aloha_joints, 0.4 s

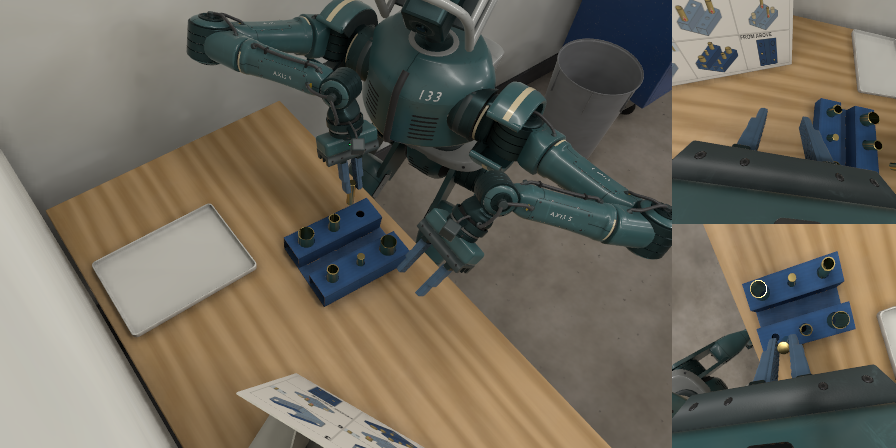R joints 109 24 -83 123 101 -77 -144, 316 25 154, 14 30 -94, 92 -40 1, 15. L joints 105 79 -82 135 81 -70 -141, 427 248 173, 63 -23 -74, -34 -94 0, 46. Torso joints 254. Base. Camera 959 443 1099, -47 -33 -82, -62 78 4
[1.826, 1.386, -1.438, 2.352, 1.422, -1.219, -2.452, 0.42, 1.905, 0.412, -1.440, 2.142, 1.767, -1.346, -2.522, 0.14, 0.254, 0.000, 0.000, 0.000]

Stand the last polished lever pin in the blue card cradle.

[1.825, 1.387, -1.439, 2.353, 1.420, -1.217, -2.452, 0.42, 1.846, 0.353, -1.523, 2.222, 1.644, -1.260, -2.466, 0.08, 0.255, 0.000, 0.000, 0.000]
